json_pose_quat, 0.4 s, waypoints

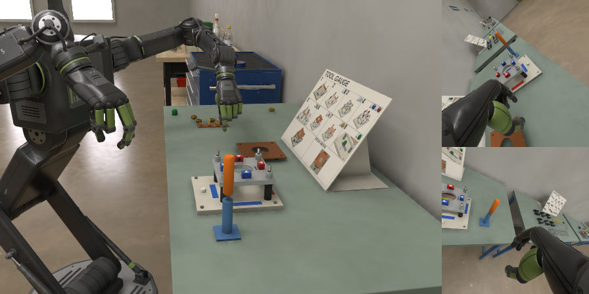R 430 -331 245, 0 0 -100, 100 -8 0, 41, tips 15 19 124, 24 75 125, 6 75 126, -10 40 66, -21 39 60. L 475 168 127, 1 0 -100, -51 86 -1, 22, tips 15 -21 124, 15 -73 125, 7 -43 74, -10 -40 66, -22 -39 59. Base. Camera 883 -916 517, -33 87 -37, 93 36 2
{"right": {"position": [0.430, -0.331, 0.245], "rotation": [0.001, 0.736, 0.677, -0.001], "gripper": 0.041, "thumb": [0.015, 0.019, 0.124], "index": [0.024, 0.075, 0.125], "middle": [0.006, 0.075, 0.126], "ring": [-0.010, 0.040, 0.066], "little": [-0.021, 0.039, 0.060]}, "left": {"position": [0.475, 0.168, 0.127], "rotation": [0.003, -0.264, 0.964, -0.002], "gripper": 0.022, "thumb": [0.015, -0.021, 0.124], "index": [0.015, -0.073, 0.125], "middle": [0.007, -0.043, 0.074], "ring": [-0.010, -0.040, 0.066], "little": [-0.022, -0.039, 0.059]}, "base": [0.000, 0.000, 0.000]}

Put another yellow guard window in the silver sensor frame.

{"right": {"position": [0.430, -0.330, 0.246]}, "left": {"position": [0.414, 0.304, 0.116], "rotation": [-0.002, -0.260, 0.966, -0.001], "gripper": 0.023, "thumb": [0.015, -0.020, 0.124], "index": [0.015, -0.073, 0.126], "middle": [0.007, -0.044, 0.074], "ring": [-0.010, -0.040, 0.065], "little": [-0.021, -0.039, 0.059]}}
